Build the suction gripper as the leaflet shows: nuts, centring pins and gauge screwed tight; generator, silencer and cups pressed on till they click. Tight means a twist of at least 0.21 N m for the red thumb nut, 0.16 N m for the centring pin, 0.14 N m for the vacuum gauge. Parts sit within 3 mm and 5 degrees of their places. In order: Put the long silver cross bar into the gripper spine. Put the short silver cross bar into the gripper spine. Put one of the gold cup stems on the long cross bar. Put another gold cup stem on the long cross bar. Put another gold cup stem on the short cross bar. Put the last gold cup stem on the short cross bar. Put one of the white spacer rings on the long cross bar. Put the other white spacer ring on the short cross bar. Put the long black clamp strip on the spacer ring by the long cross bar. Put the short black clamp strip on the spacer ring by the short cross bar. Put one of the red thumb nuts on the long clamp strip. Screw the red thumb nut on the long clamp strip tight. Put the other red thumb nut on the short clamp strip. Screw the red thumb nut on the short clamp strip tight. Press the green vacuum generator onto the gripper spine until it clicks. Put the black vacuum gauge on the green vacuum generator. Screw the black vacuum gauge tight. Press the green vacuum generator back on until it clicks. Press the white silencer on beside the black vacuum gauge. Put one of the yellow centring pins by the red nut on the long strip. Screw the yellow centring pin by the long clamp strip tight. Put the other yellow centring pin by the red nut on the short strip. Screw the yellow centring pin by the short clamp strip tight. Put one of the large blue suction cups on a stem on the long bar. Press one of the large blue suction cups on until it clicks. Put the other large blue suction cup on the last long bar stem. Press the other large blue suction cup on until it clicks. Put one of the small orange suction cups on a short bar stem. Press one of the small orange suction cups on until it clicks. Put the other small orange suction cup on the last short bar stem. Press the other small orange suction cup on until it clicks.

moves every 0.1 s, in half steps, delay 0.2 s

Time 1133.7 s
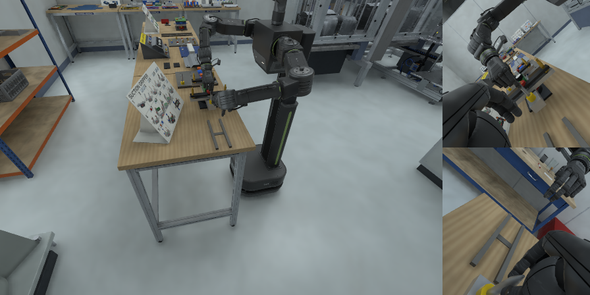C542 R489639520502600500519499402005t512527605i513551606m506538552r492534547l482534543e484575614 L503630461493594533522534409052t513493605i520429606m506428605r491466555l482467550e579585442

hold
Rm500500502r500500502l500500501
Rt501501499m500499506r500499503l500499504
Rm500499504r500499506
Rm500499506
Rm499500504
Rm499500504r500500502l500500501
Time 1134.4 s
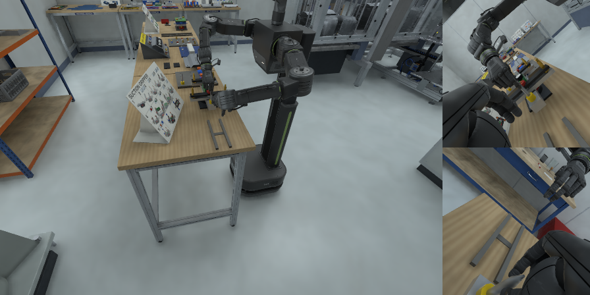C542 R488639520502600500519499402004t513527604i513552606m506537557r492533553l482533547e484575614 L503630461493594533522534409052t513493605i520429606m506428605r491466555l482467550e579585442

Rl500500501
Rl500500501
Rm500500501l501500502
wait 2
R503500502500486500500
R503500502499462502500
R500498503499438502500
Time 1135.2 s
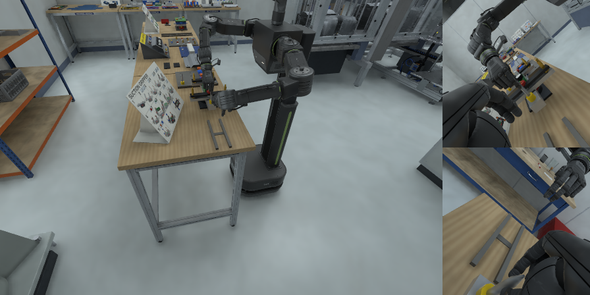C542 R489639520502600500521499402004t513527604i513552606m505537562r492533555l482533550e484575614 L503630461492594533522534409052t513493605i520429606m506428605r491466555l482467550e579585442

R500498503497426500500
R500498503498422499500
R503500502497422500500r500501501
R503500502497436500500
R504498501499462502500
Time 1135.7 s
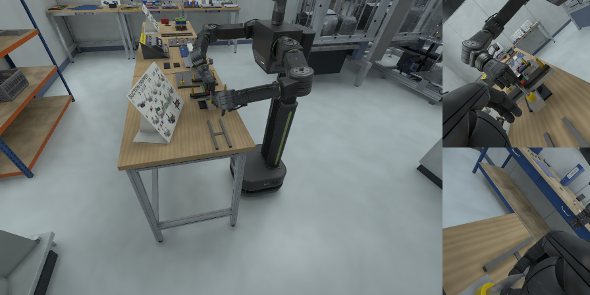C542 R488639520502600500566498425005t513527604i513552606m505537562r492533555l482533550e485587608 L503630461493594533522534409052t513493605i520429606m506428605r491466555l482467550e579585442

R503498502500484500500
hold
hold
hold
hold
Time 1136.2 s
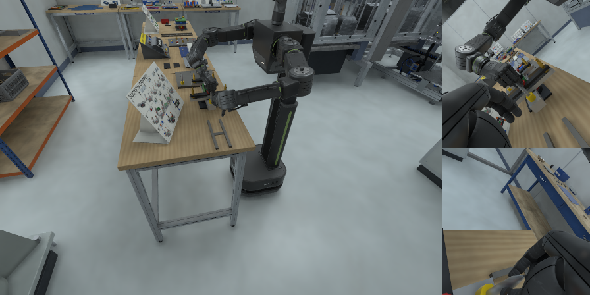C542 R489639520502600499578498438005t513527604i513552606m505537562r492534556l483533550e486589604 L503630461492594533522534409052t513493605i520429606m506428605r491466555l482467550e579585442

hold
Rt500504500i501493499
hold
Rt500504500
Rt500503499
Rt500508497i501491496m500500498r500500498l500500499
Rt501513495i502486494m500500497l500500498
Rr500500497
Rt501513496m500500497l500500498
Rr500500498l500500498
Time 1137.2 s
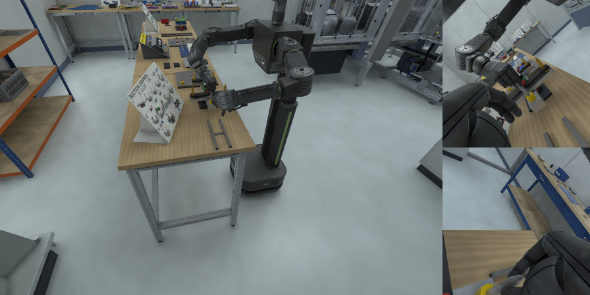C542 R489640520502600499578498437001t513529604i513548605m505537559r492534553l482533548e486589604 L503630461493594533522534409052t513493605i520429606m506428605r491466555l482467550e579585442

Rm500500497r500500498
Rr500500498l500500498
hold
Rm500500498r500500498l500501498
hold
hold
Rm500500498r499501498l500501498
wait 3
Rm500501499r500501499
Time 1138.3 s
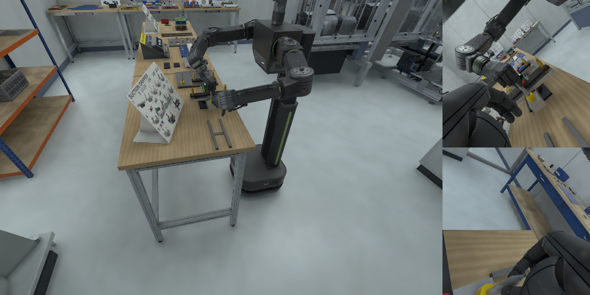C542 R489640520502600499578498437001t513529604i513548605m505538553r491535547l482535543e486589604 L503630461493594533522534409052t513493605i520429606m506428605r491466555l482467550e579585442

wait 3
R502498504500508500500
R502498504500520500500
R502498504500530500500
R500498503500536500500
R500498503500538500500
R500498503500538500500
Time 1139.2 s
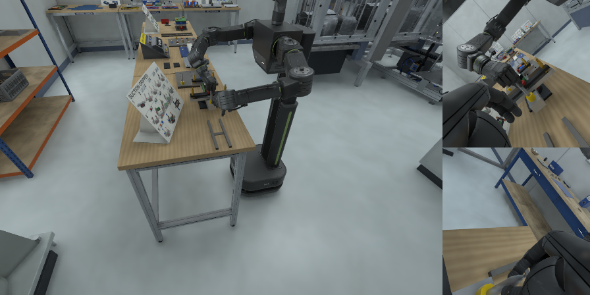C542 R489640520502600499570498429001t512529604i513548605m505538553r491536547l482535543e485589608 L503630461493594533522534409052t513493605i520429606m506428605r491466555l482467550e579585442

R500498503500540500500
R500498503500540500500
R500498503501540498500t504513495r500501500
R502498501500532500500
hold
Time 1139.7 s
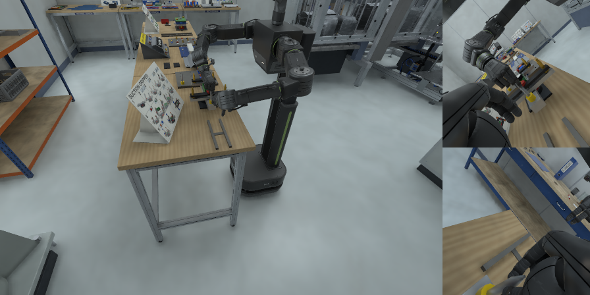C542 R489640520502600499546499411001t511529604i513548605m505538553r491536547l482535543e484585613 L503630461493594533522534409052t513493605i520429606m506428605r491466555l482467550e579585442

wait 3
Rt503510497i501490497
Rt501503499i500497499
Rt500499500i500501500
Rt500499500i500501500
hold
hold
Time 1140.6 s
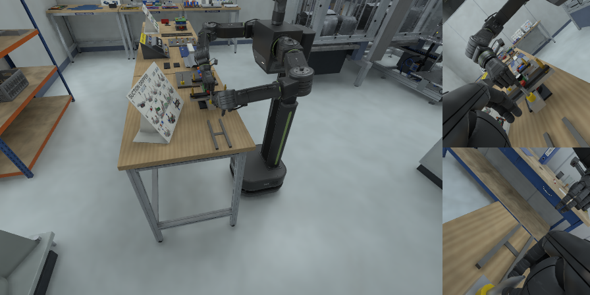C542 R489640520502600499536499407004t511527604i513550605m505538553r492536547l482535543e484584614 L503630461493594533522534409052t513493605i520429606m506428605r491466555l482467550e579585442

hold
hold
Ri500500499
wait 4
R502500504500486500500t502502500i500501501m500498510r500497509l501498507
R502500504499462502500t502506498i500496499m500498509r500497508
R500500503499440502500t502511497i501491497m500499505r500499504l500499504
R502498501497440500500m500500498r500500498l500500498
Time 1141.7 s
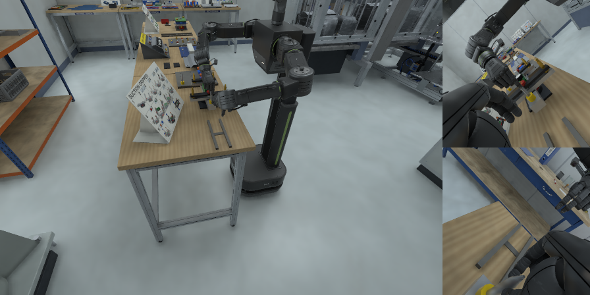C542 R489640520502600500540499408003t512527604i513551605m505536557r492534551l482534546e484585613 L503630461492594533522534409052t513493605i520429606m506428605r491466555l482467550e579585442

Rt500507498i501493498l500500498
Rt499506498i501494498m500500497r500500498l501500498
R503498502500496500500t499505499i501496499m500500497r500500498l500501498
Rt498504499i500497499
R502498504t498503499i500498499m500501499r500501499
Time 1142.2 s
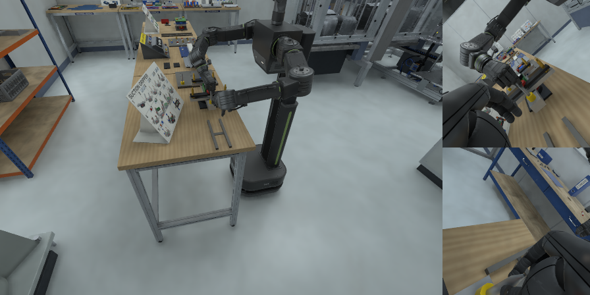C542 R488640520502600499566498424001t514529604i513549605m505536557r492534551l482533546e485590608 L502631461493594533522534409052t513493605i520429606m506428605r491466555l482467550e579585442

Rt498502499i500499499l500500501
Rm500500502r500501501
Ri500498500r500500502l500499502
Rt499507499i501494499r500500501
Rt500510497i502491497m500500499r500500499l500500499
Rt500505499i501495499m500500498r500500498
Rt501504499i500497499m500501498r500501498
Ri500496499
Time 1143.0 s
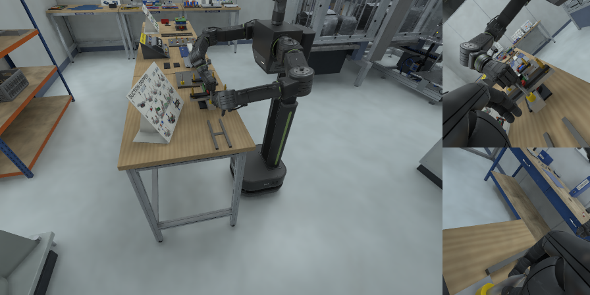C542 R488640520502600499566498425001t512529604i514550605m505537556r492535550l482534545e485590608 L503630461493594533522534409052t513493605i520429606m506428605r491466555l482467550e579585442

hold
hold
Rt501506498i501495498
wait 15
R503498502500514500500
R503498502502538501500
R502498504502560501500
R503498502500560500500i501495499
R503498502498538499500t502508498i501493498l500501499
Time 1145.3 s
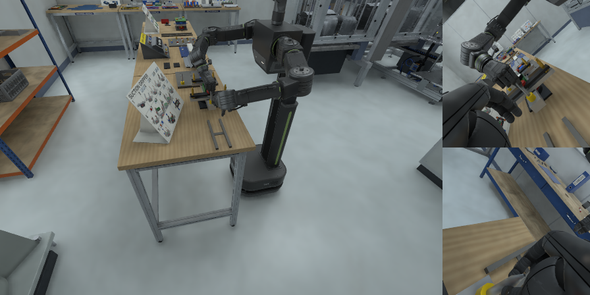C542 R488640520501600500556499417002t512529604i514550605m505537555r492535549l482534545e484588612 L503630461493594533522534409052t513493605i520429606m506428605r491466555l482467550e579585442

Rt503509498i501492498m500500499r500500499
Rt503510497i501491497m500500498r500500498
Rr500501498l500501499
Rt504511497
Rt502505499i501496499
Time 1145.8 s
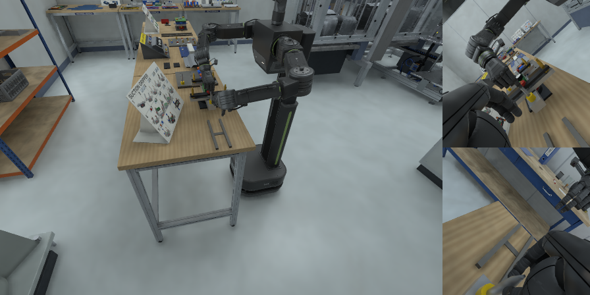C542 R489640520502600499536499407001t511529604i514549605m506537553r492536547l481535544e484586614 L503630461493594533522534409052t513493605i520429606m506428605r491466555l482467550e579585442

Rt500499500i501500500m500500501r500499501l500499501
Ri500501500r500499501
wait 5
Ri500499500
Rt501502500
hold
hold
hold
R500498503500490500500t501502499
R500498503499472502500
R500498503499454502500i500499499
R502498501499446502500
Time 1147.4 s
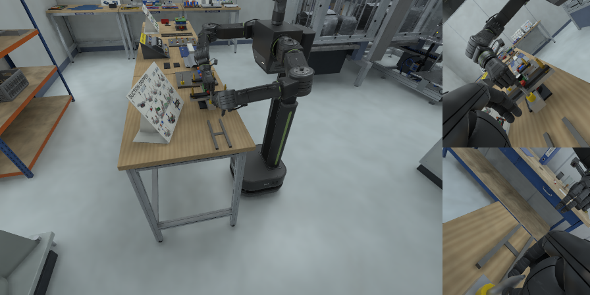C542 R489640520502600499539499408003t511528604i514550605m506537554r492535548l481534544e484587614 L503630461492594533522534409052t513493605i520429606m506428605r491466555l482467550e579585442

R503500502498442499500i500498499
R503498502498442499500
R503498502497452500500t501501500i499500500m500499508r500498507l501498506
R503498502499470502500t501505499i500496499m500499507l501499505
Rt502510497i501491497m500500503r500500503l501500502
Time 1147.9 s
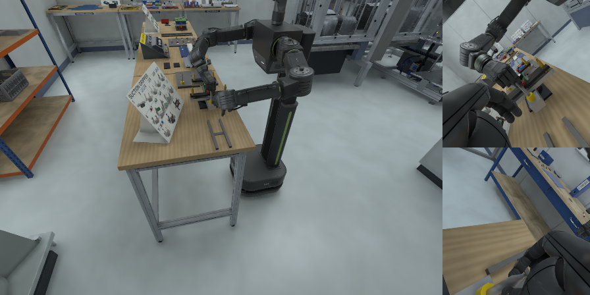C542 R488640520502600499572498431003t512528604i514551605m506537554r492535548l481534544e486592606 L503630461493594533522534409052t513493605i520429606m506428605r491466555l482467550e579585442

Rt501512496i502489496m500500497r500500498l501500498
R502498504i502491497m500500497l501500498
Rt501506499i501496499m500500497r500500498l500500498
Rt500503500i500499500m500500498r500500498l500500498
Rr500501498l500501499
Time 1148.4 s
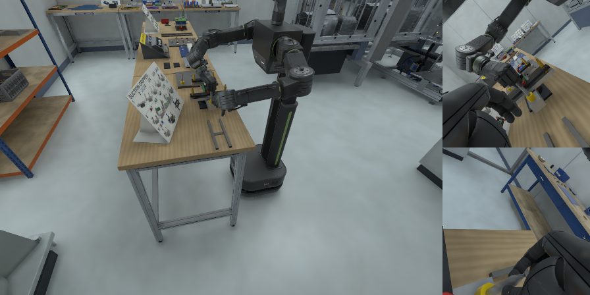C542 R488640520501600499578498438001t512530604i514549604m506536558r492534552l483533547e486592604 L503630461493594533522534409052t513493605i520429606m506428605r491466555l482467550e579585442

Rt500503499
Rm500500501r499501500
hold
Rt500502499i500498499r500500501l500500501
Rt501504499i500497499
Ri500496499
Rt501505499m500500499r500500499l500500499
Ri501496499
Rt501505499i501495499
Rr500501499
hold
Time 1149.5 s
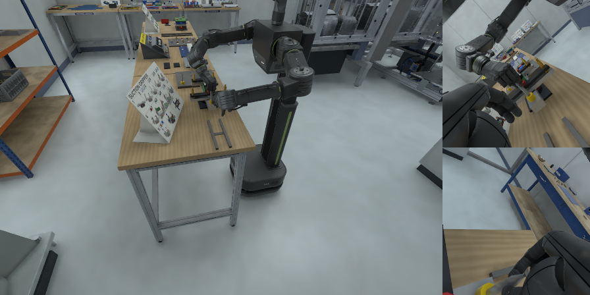C542 R488639520501600499578498438001t512529604i513550605m506537556r492535549l482534545e486592605 L503630461493594533522534409052t513493605i520429606m506428605r491466555l482467550e579585442

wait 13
R502500504500512500500
R502500504500530500500
R502500504501546498500
R502500504501554498500t501506498
R500498503501558498500t502508498i501493498m500501499l500500499
R500498503500558500500t503509497i501492497m500501498r499500499
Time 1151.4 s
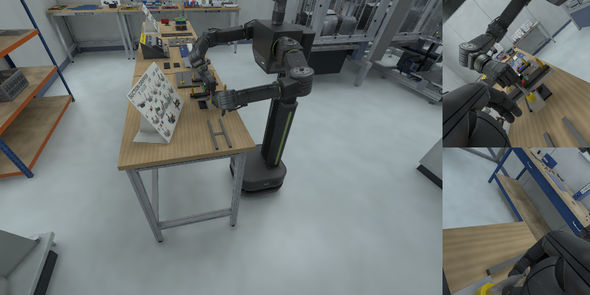C542 R488640520502600499562498422001t511530604i514550605m506537556r492535549l482534545e485591610 L503630461493594533522534409052t513493605i520429606m506428605r491466555l482467550e579585442

R502498501500548500500t503510497i501491497r499501498l500501498
R503498502t504511496i502489496m500500498
Ri501490496
hold
Rt505512496i501489496
